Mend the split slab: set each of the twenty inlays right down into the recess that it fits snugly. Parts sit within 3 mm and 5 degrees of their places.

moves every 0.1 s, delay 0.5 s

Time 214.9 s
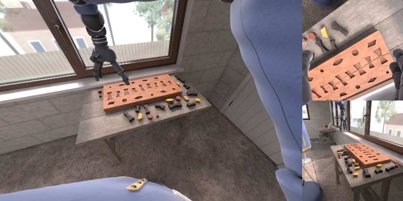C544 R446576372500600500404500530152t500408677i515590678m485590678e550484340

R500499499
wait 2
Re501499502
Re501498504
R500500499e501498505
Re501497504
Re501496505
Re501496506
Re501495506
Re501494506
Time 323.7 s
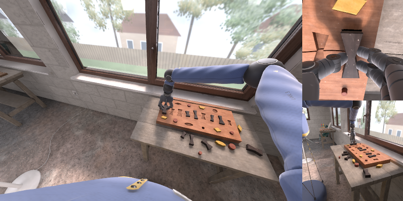C544 R533678406499600506404498526015t500480676i515516677m485518677e616552344

hold
hold
R500501500
R499500499502500499500
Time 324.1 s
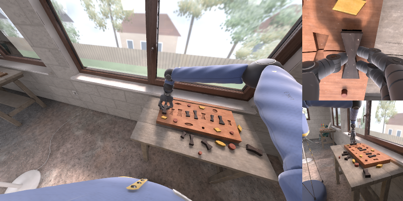C544 R533678406498600502404498526015t500480676i515516677m485518677e616553345

R499499498503500499500
hold
R499500499
R499501500
R499502500
R499502499
R499503498499500500500
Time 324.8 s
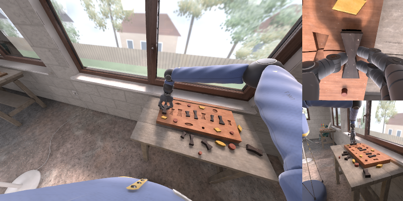C544 R533677406499600505404498526015t500480676i515516677m485518677e616552344

R500503499497500501500
R500504500497499501500
R500505501
R500506501
R500506501
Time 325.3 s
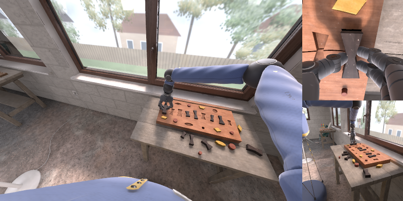C544 R533678406499600505404498526015t500480676i515516677m485518677e616553344

hold
hold
hold
R500503500
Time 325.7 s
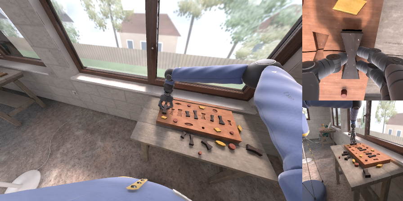C544 R533678407498600502403497526014t500480676i515516677m485518677e616554345

R500502500
R500501499501500499500
R499500498502500499500
R498501497502500499500
R498502498
R499503500
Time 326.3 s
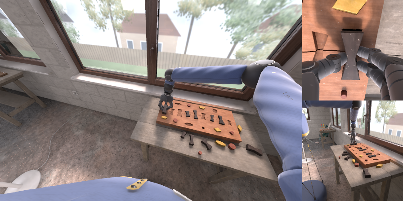C544 R533679407498600502403497526015t500480676i515516677m485518677e616554345

hold
R499504500
R499505499499500500500
R499505499498500500500
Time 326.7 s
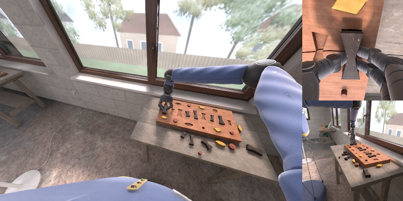C544 R533678406499600504403498526015t500480676i515516677m485518677e616553344

R500505500497500500500
R500505500
R500505501499500500500
hold
